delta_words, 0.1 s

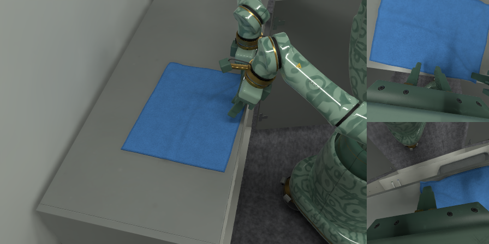R 140 749 808, -1 100 0, -32 -1 -95, 0. L 94 706 648, -36 93 12, 30 -1 95, 35. Camera 1613, -4 76 65, 100 6 0

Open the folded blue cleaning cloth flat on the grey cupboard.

R right 1 down 3 away 4 tipaway 0 open 3 L left 1
